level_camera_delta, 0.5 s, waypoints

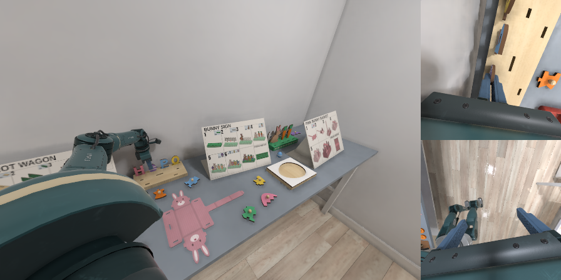R 458 173 -167, 0 100 0, 75 0 -66, 110. L -342 532 620, 8 100 4, 46 0 -89, 5. Base. Head 41 30. Camera 591, 0 50 87, 100 0 0

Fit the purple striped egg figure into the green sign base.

R500500500 L509445500500500500495 B500500500 E499500
